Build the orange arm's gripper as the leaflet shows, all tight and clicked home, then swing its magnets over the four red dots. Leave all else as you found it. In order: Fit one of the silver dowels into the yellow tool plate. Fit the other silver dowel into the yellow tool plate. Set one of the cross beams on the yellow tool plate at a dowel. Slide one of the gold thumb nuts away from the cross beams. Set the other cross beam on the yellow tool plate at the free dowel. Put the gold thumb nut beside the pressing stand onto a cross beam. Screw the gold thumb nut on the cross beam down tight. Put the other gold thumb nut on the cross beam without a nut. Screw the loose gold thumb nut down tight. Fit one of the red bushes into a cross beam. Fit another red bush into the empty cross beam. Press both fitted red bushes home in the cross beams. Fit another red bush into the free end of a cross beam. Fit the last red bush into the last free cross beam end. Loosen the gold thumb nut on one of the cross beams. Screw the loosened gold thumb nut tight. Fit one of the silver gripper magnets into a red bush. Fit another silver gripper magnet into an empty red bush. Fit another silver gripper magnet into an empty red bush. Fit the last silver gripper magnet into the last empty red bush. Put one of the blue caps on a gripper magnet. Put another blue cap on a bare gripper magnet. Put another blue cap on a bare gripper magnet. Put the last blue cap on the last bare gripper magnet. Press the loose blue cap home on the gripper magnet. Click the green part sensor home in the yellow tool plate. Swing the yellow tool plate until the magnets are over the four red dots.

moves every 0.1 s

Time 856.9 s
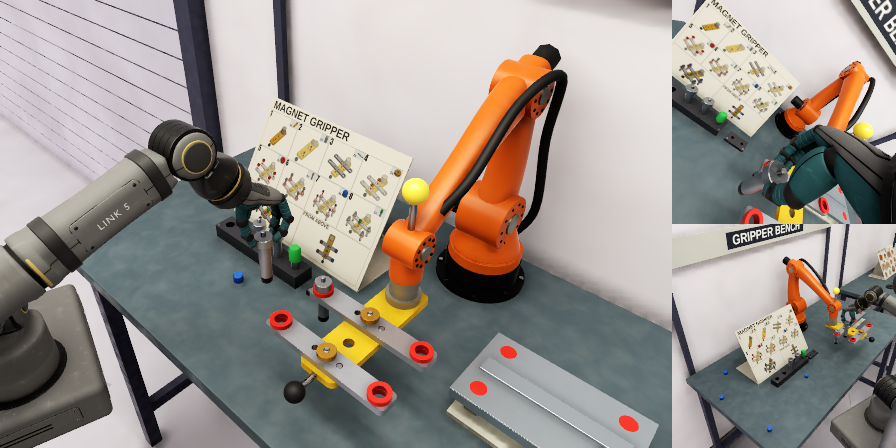C536 R477624414499600500582500558023t513518604i518555606m504554605e404603347

R519510458
R515514468
R510517481
R505516491e500510494
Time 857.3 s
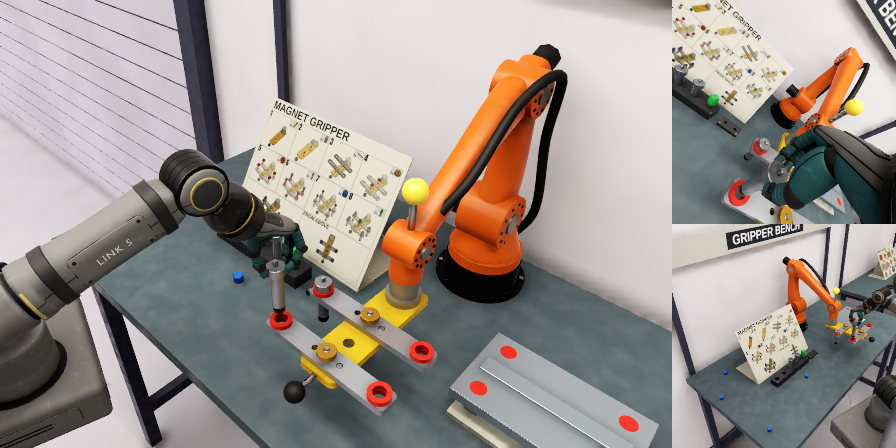C536 R483629401499600500582501557023t513518604i518555606m504554605e402607343

hold
R500505500
hold
hold
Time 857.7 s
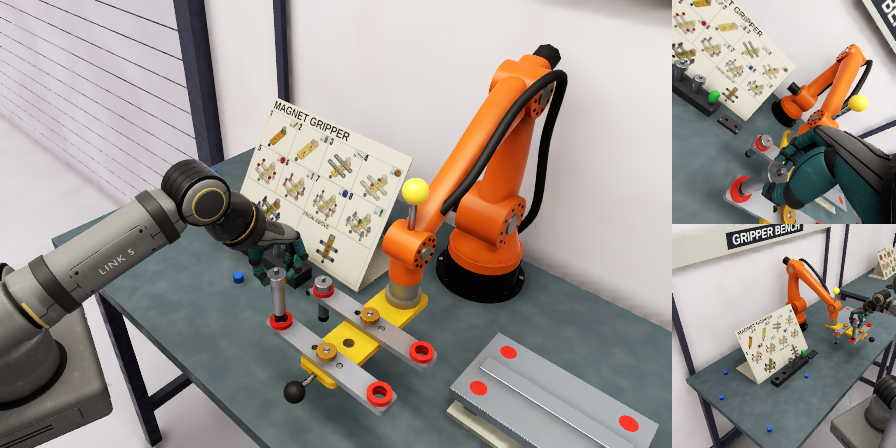C536 R483631401499600499582501557023t513518604i518555606m504554605e402609342

hold
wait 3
R501499501
hold
hold
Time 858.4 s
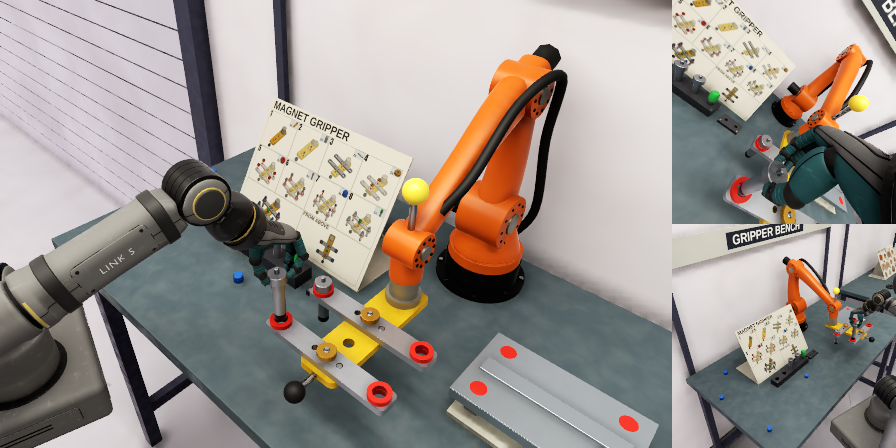C536 R483631401499600499582501557023t513518604i518555606m504554605e403609342

R500499501
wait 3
R501500500501500501500
hold
R501501499502500501500
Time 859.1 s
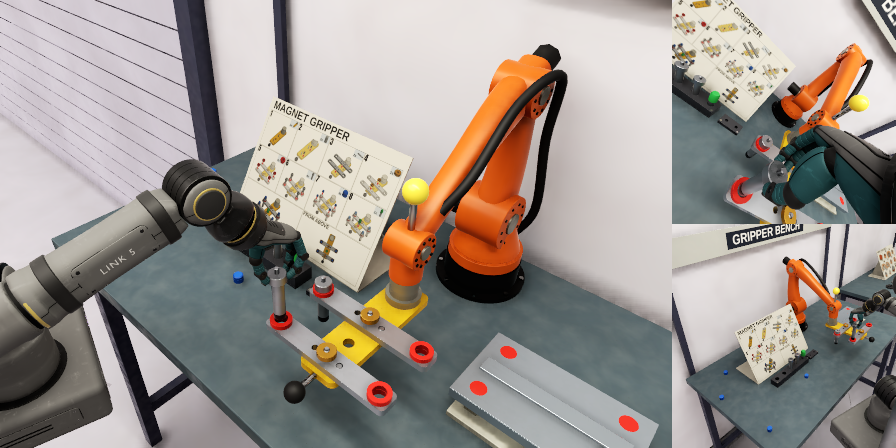C536 R483631401499600500582501557023t513518604i518555606m504554605e403609342

R501501499
R501501499
hold
R500500500
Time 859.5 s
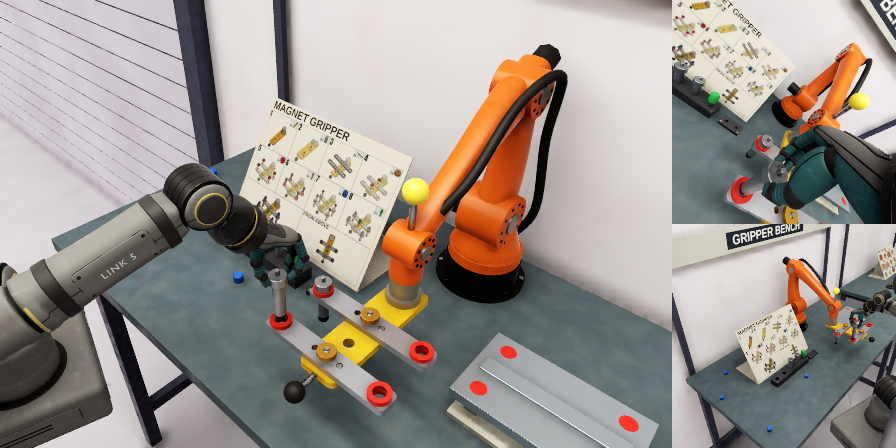C536 R484631401499600501582500557023t513518604i518555606m504554605e403610342

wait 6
R500500500
hold
R501500500
R501500500
hold
R500501500
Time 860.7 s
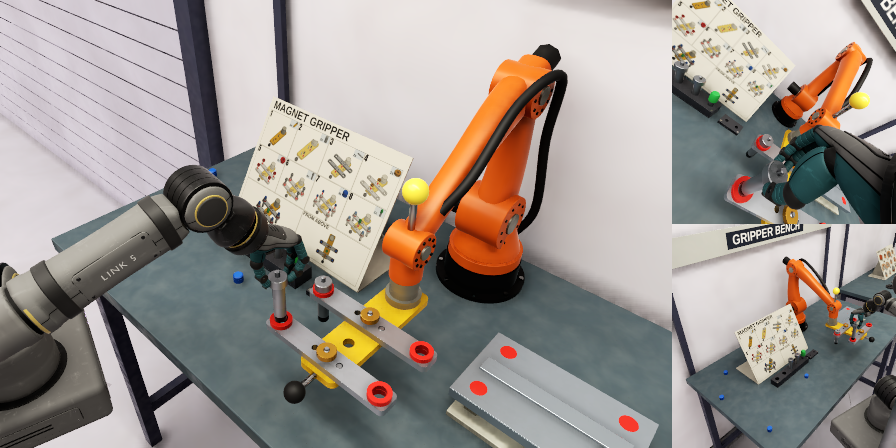C536 R484632400499600501582500557023t513518604i518555606m504554605e403610342

hold
hold
R501500500
hold
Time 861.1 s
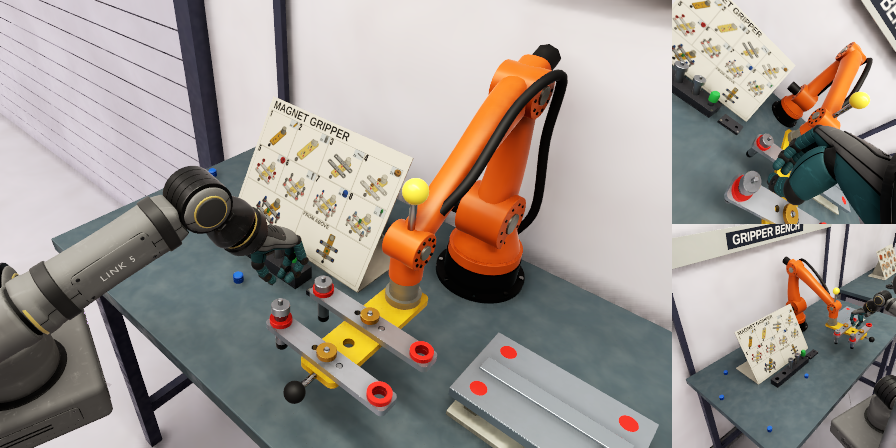C536 R484632400499600501582500557006t515530602i517546603m504551603e402610342

R501501500t499503500i500497500m500498501
Rt498493503i500505502m500501502
Rt498497503i500502502m500498502
Rt499498502i500500502m500497501
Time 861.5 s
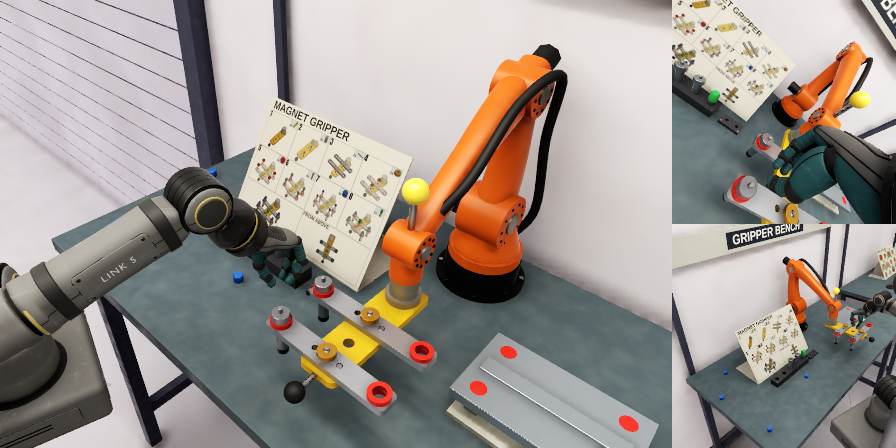C536 R484632400499600501582500557010t513527604i517548605m504550605e403610342

R501500501t500503501m500495500
Rt500505500i500496500m500495500
Rt500505500i500495500m500495500
Rt500505500m500496500
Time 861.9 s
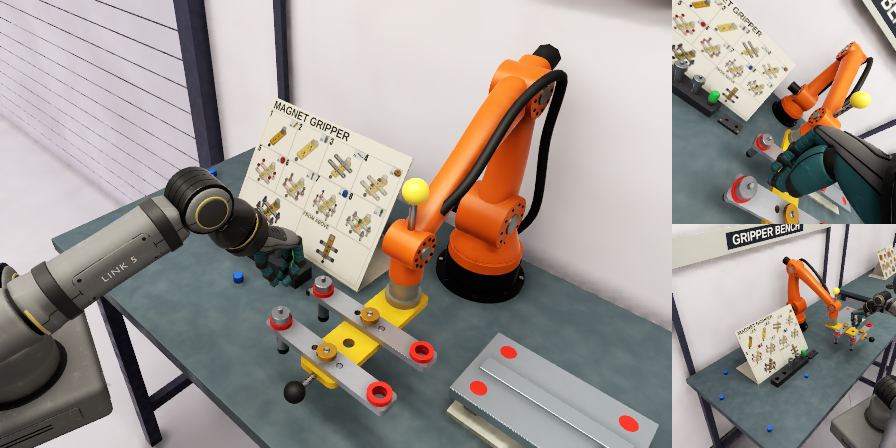C536 R484632400499600501582500557000t513532604i517544606m504544606e403610342

Rt500504500
Rt500504500
Rt500503499i500497499m500499499
R499501504t500500499i500499500m500501500
R498502511500499500500t500490500i501511501m499512501
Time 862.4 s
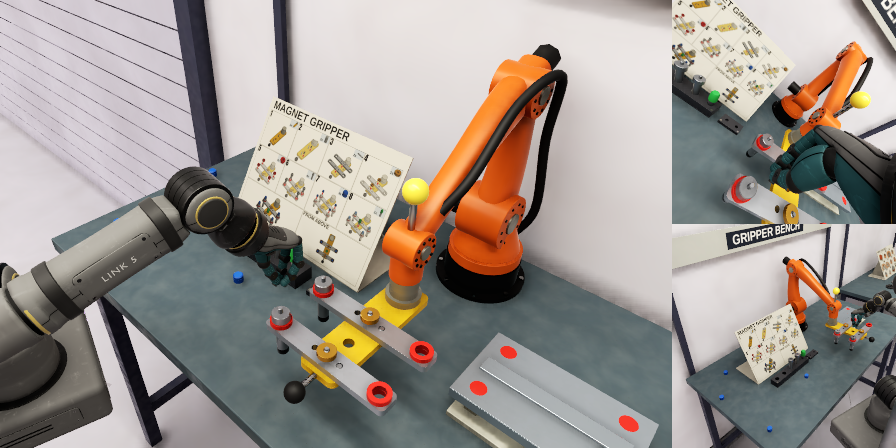C536 R484632400499600501582500557000t513534605i518543606m504542605e403610342

R495504521500498500500t500480500i501522501m500521501
R493506532500497500500t500478500i500523500m500523500
R491508542499497500500i500518499e510494510
R489510551499496500500i499510498m500509499
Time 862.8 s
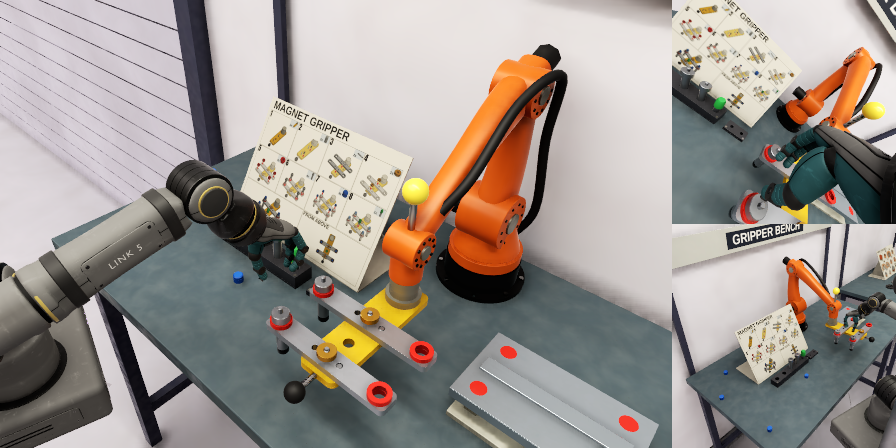C536 R481634409498600501581501559038t513513605i518564607m504565606e404608344

R488511555499496500500
R488511557500495500500i500502499m500502500
R487510557500495500500e518489521
R487510556500496499500
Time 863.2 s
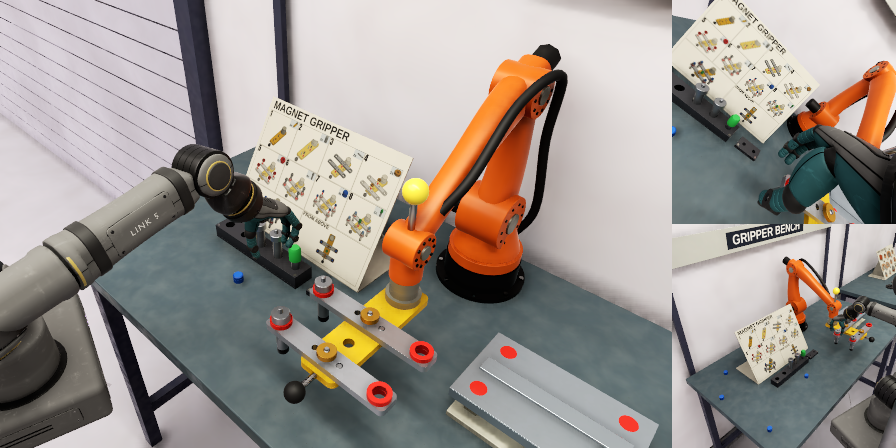C536 R477638427498600500578501563046t513510604i518569605m504568605e410605350

R487510556500496499500
R488512556500496499500e519490529
R489513556500496500500
R490515556500496500500
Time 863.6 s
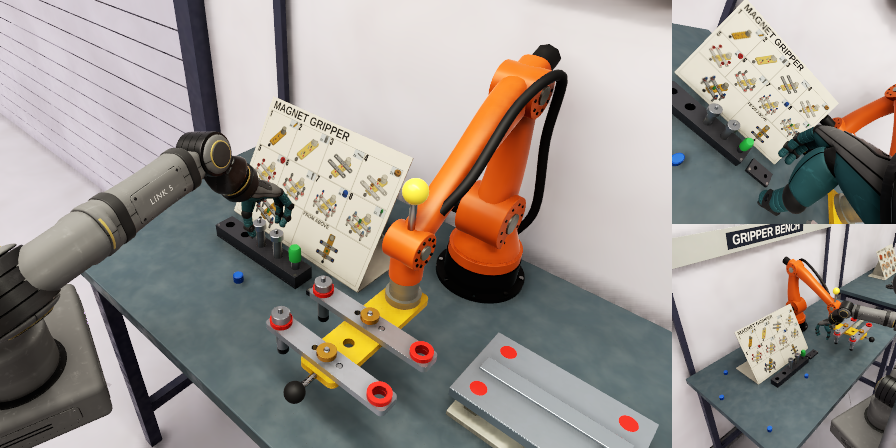C536 R473642446499600499575501566046t513510604i518569605m504569605e416601360

R489517555500496500500
R488519555501496500500e518498536
R487521553501496500500
R488523552
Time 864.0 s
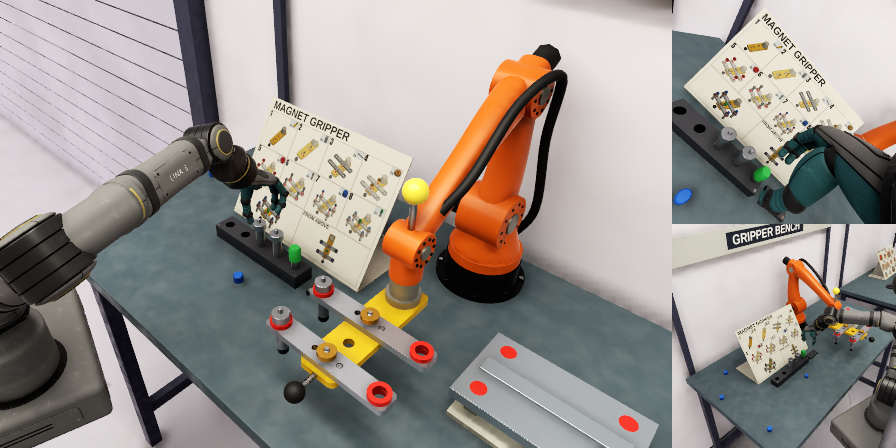C536 R469648464499600499572502569046t513510604i518569605m504569605e422599372

R488525551500497500500
R489525551500497499500e516507541
R489525545500497499500
R491526533
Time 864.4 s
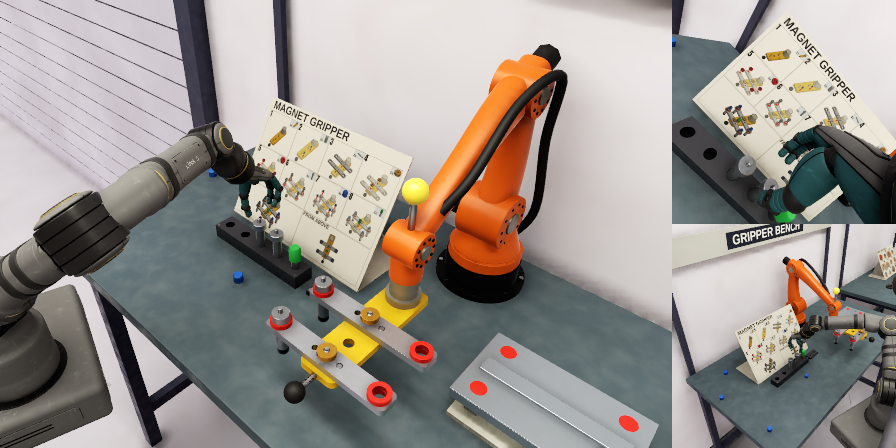C536 R465656481499600499569502572046t513510604i518569605m504569605e427601386

R493526520501499500500
R496523509
R497517503
hold
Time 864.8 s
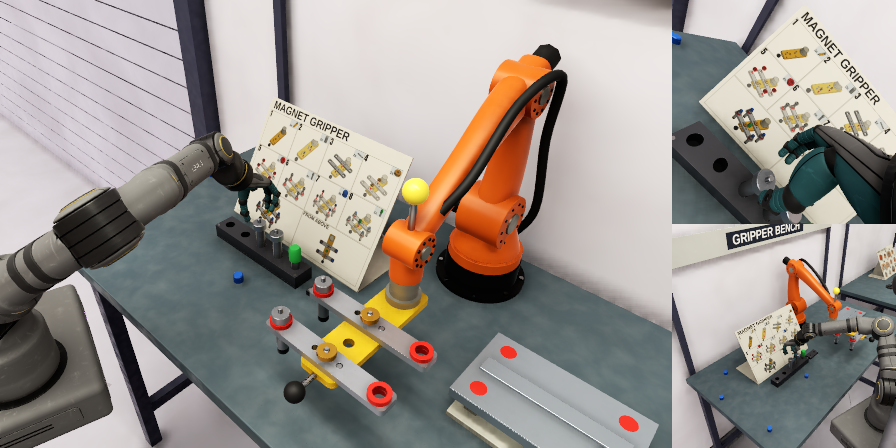C536 R463664486499600499569501573046t513510604i518569605m504569605e429603390

hold
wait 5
R501500499
hold
hold
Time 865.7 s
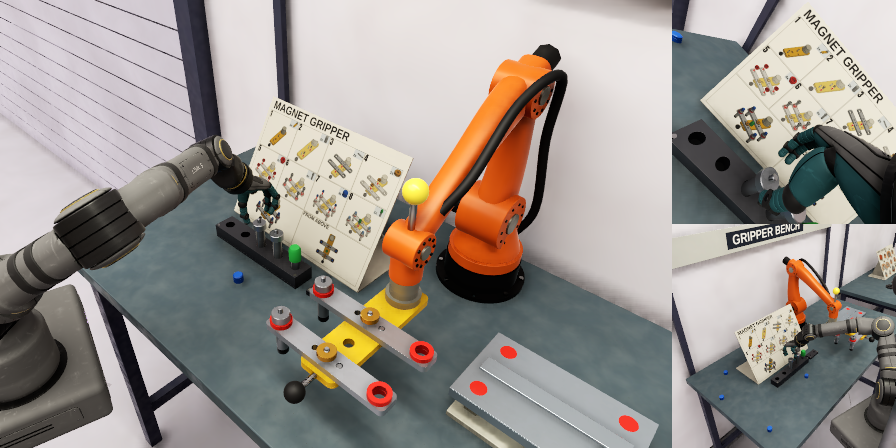C536 R463665486499600499569501573046t513510604i518569605m504569605e429603390

R501501499
R502503498
R503506498
R503509497
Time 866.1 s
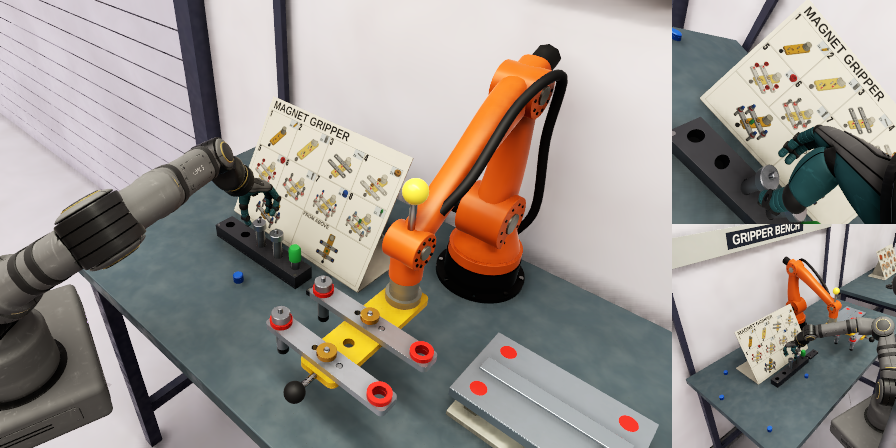C536 R463666486499600499569501573046t513510604i518569605m504569605e429604390

R502511498
R502512498
R501511499
R501509499
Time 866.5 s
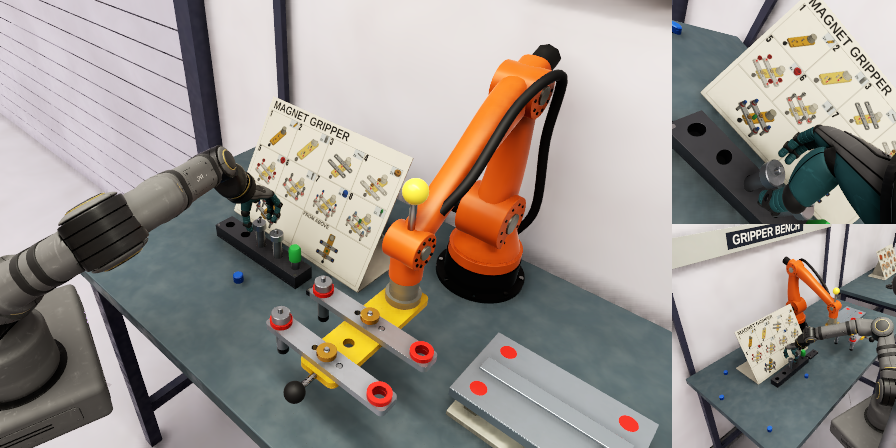C536 R464670485499600499569501573046t513510604i518569605m504569605e430605390

R500507499
R500505500
hold
hold
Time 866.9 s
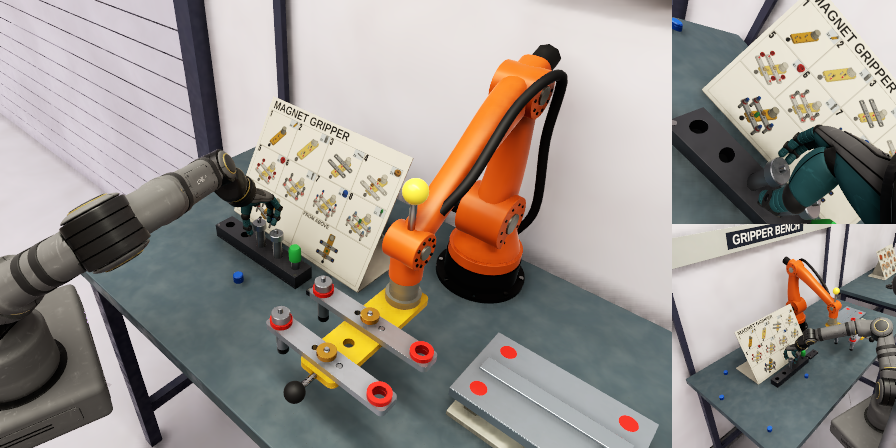C536 R464672485499600499569501573046t513510604i518569605m504569605e430605391

hold
Rt500504500i500497500m500497500
Rt500506500i500495500m500495500
Ri500495500m500495500
Rt500505500i500495500m500495500
Rt500504500i500495500m500495500
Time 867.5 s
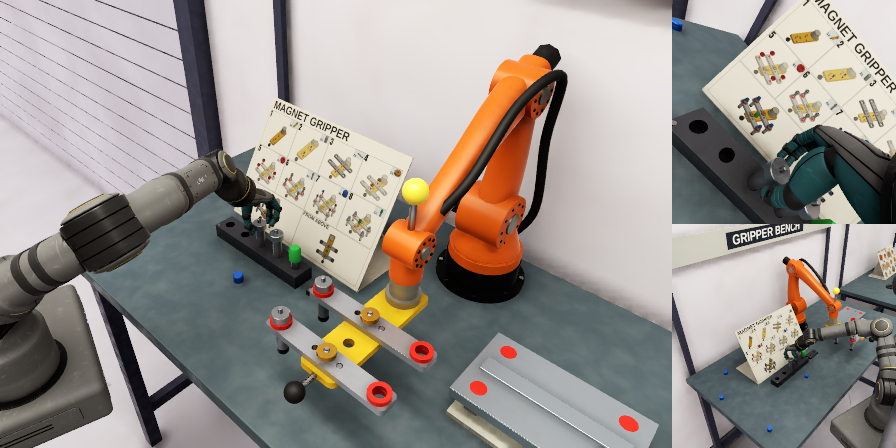C536 R464672485499600499569501573035t513516604i518564605m504563605e430605391

Ri500495500m500495500
Rt500503500i500495500m500495500
Rt500504500i500495500m500495500
Rt500504500i500495500m500495500
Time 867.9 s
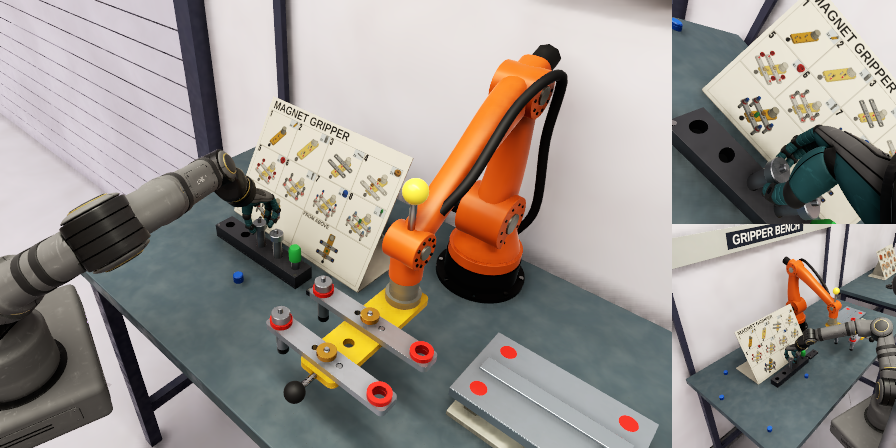C536 R464672485499600499569501573027t513518604i518558606m504557605e430605391

Rt500499500i500499500m500495500
Rm500495500
Rt500502500i500497500m500499500
Rt501510498i500493498m500499499
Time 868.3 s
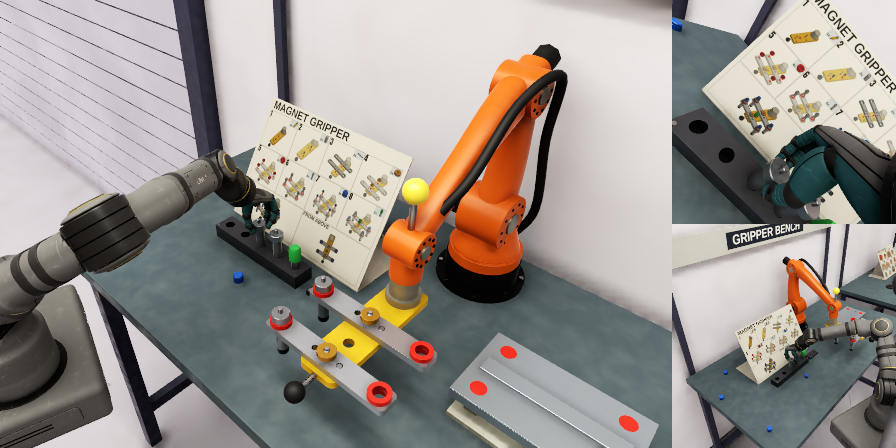C536 R464672485499600499569501573026t513517605i518557606m504553606e430605391

Rt501515497i499491498m500498499
Rm500497498
hold
Ri500491497
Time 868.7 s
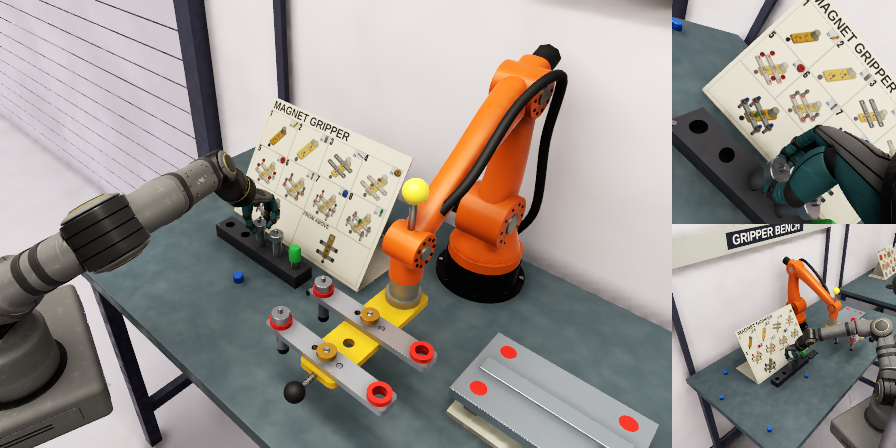C536 R464672485499600499569501573023t512520604i517557606m503554605e430605391

Ri500490497
Rt501513497
hold
Rt501514497m500497499
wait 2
R500497500
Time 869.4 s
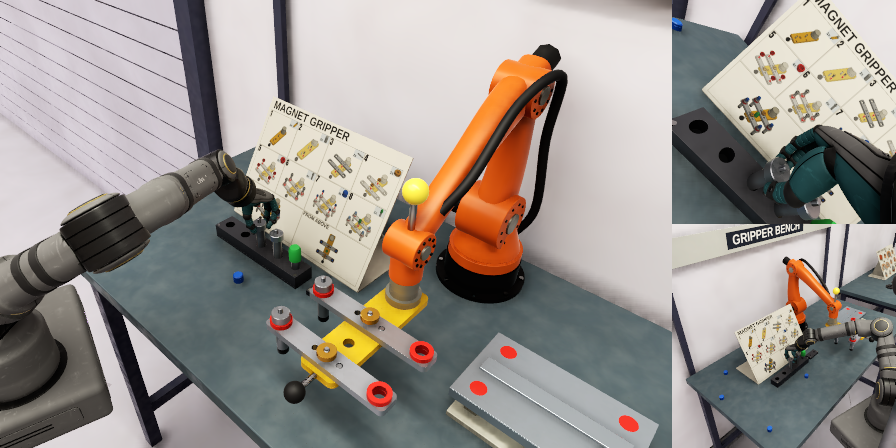C536 R464672485499600499569501573023t512520604i518556605m503554605e430605391

R500494500
R500489499
R500486499
R500483499
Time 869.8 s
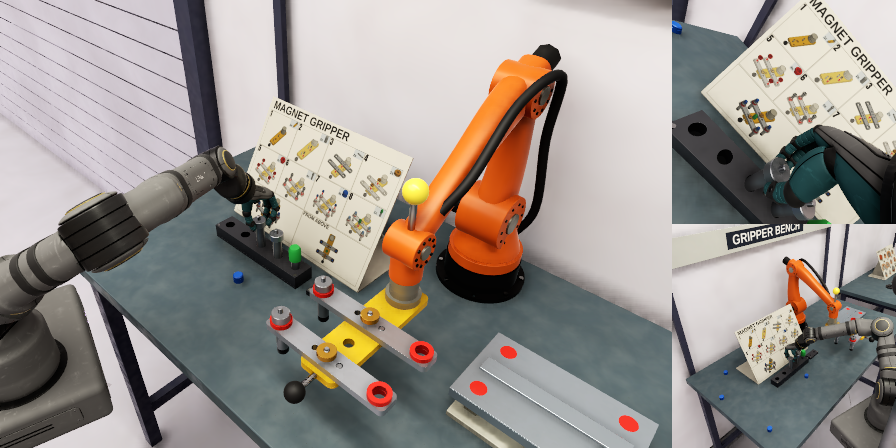C536 R464670485499600499569501573023t512520604i518556605m503554605e430604390

R500482500
R500483500t502516496i499488497m500496499
R501486500t502517496
R501490499
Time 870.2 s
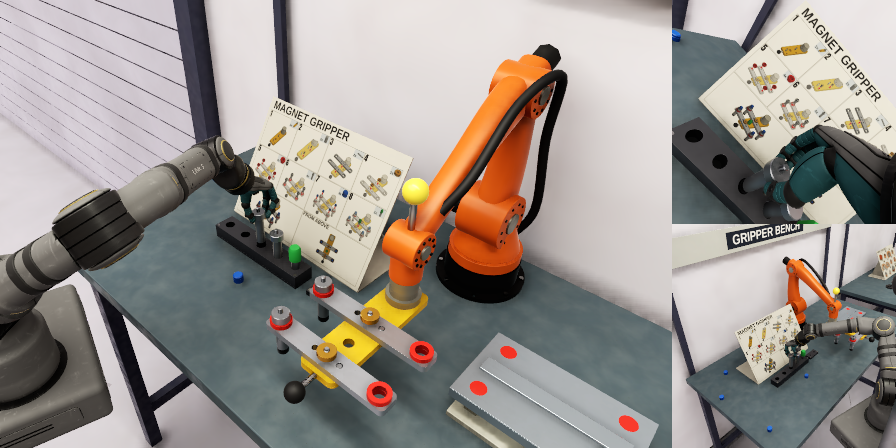C536 R464664485499600499569501573022t512520604i518556606m503553605e429603390

R500493499i499487496
R500495499m501495498
R500497500
hold
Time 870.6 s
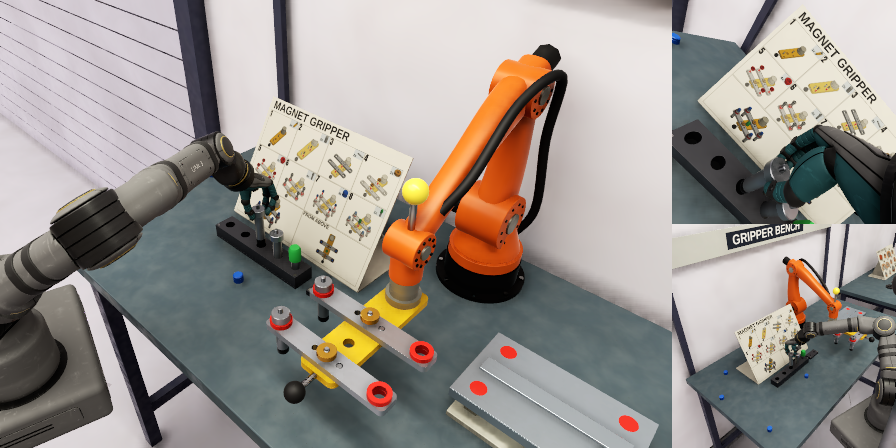C536 R464663485499600499569501573022t512520605i517556606m503553605e428603389

hold
hold
R500492499
R500483499
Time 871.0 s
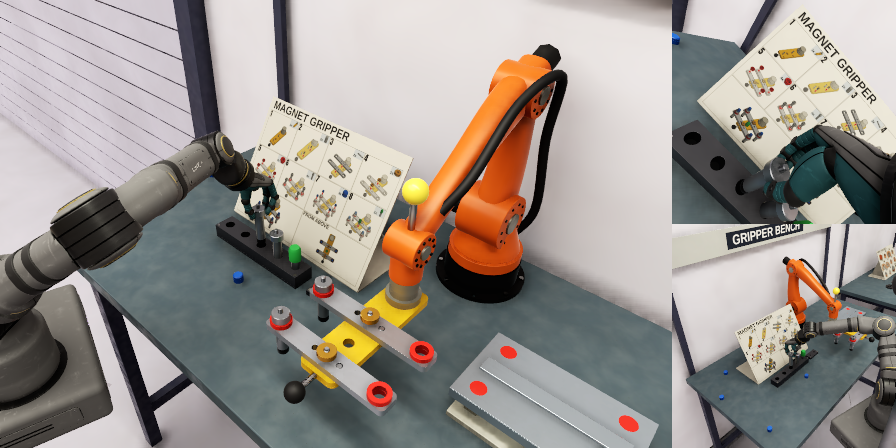C536 R464662485499600499569501573022t512520605i517556606m504553605e428603389

R500471499
R499462499
R498456496
R497454491500501500500
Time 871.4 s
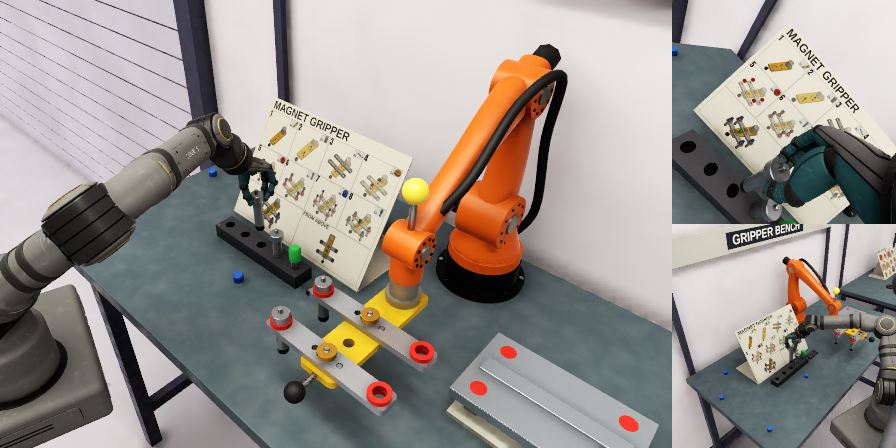C536 R464652485499600500569501573022t512520605i517556606m504553605e426600389

R497457479500503500500e489488484
R498463468500506500500
R498468459500507500500
R497470455500508500500
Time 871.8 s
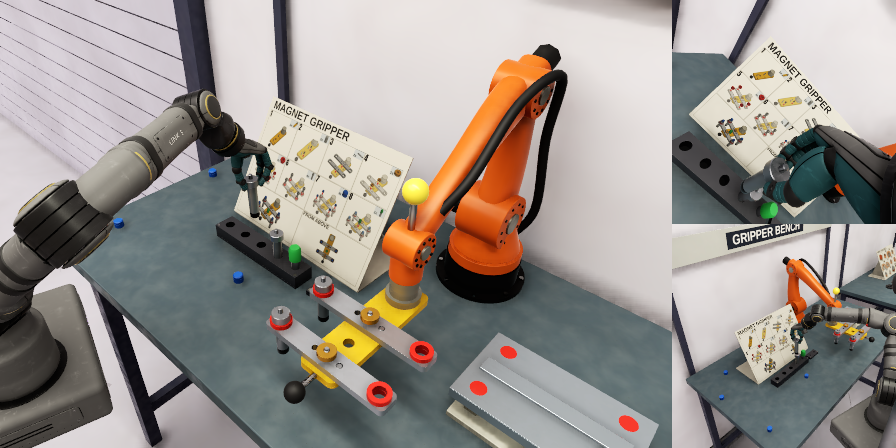C536 R463639477499600500572501569022t512520605i517556606m504553605e422596381

R496471453499508500500
R496472453499508500500e479495466
R497473452499508501500
R498474453500508501500
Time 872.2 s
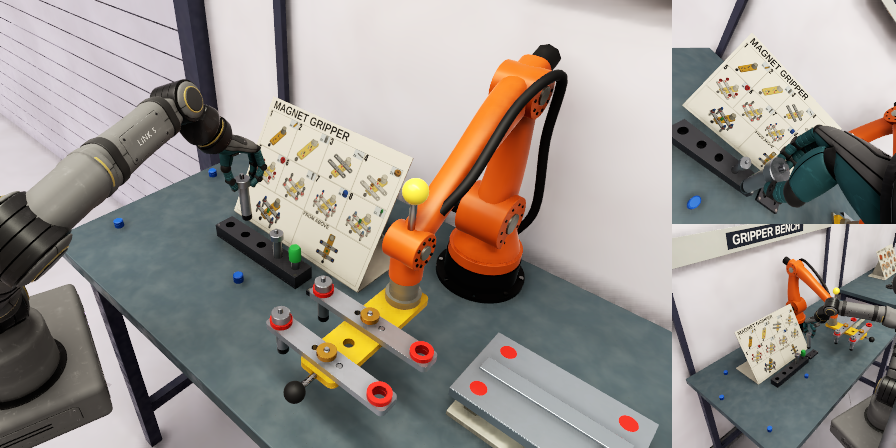C536 R461629461500600500578500562022t512520605i517556606m504553605e415593370

R499477458500507501500
R498480465500506500500
R498485474499504500500
R498489482499503500500t502517495m500496499
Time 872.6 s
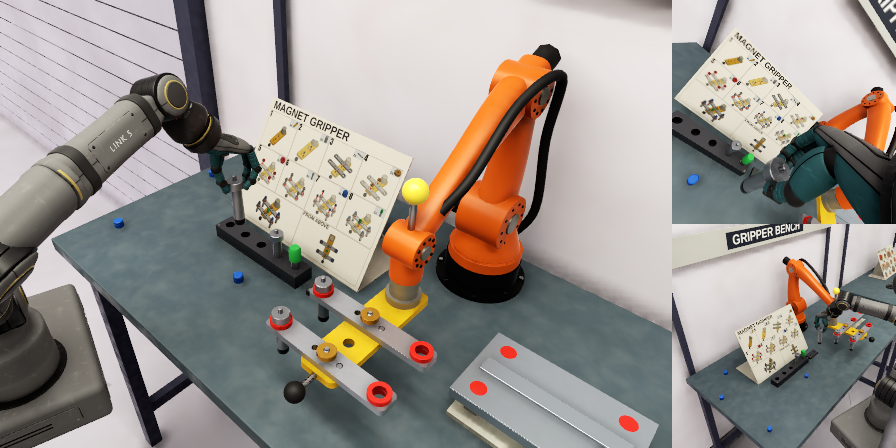C536 R461622449499600500583500556022t512520605i517556606m504553605e409593362

R499493490
hold
hold
hold
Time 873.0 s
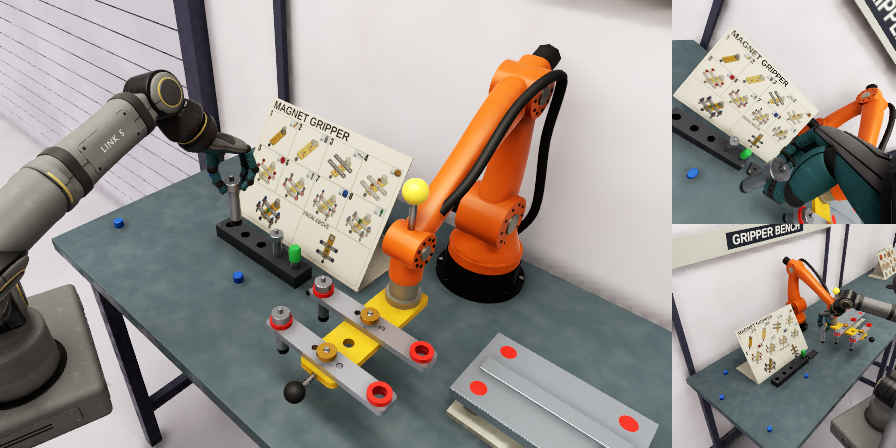C536 R460621446499600499583501555022t512520604i517556606m503553605e408593361

hold
B502497500
B508487500
B516474500
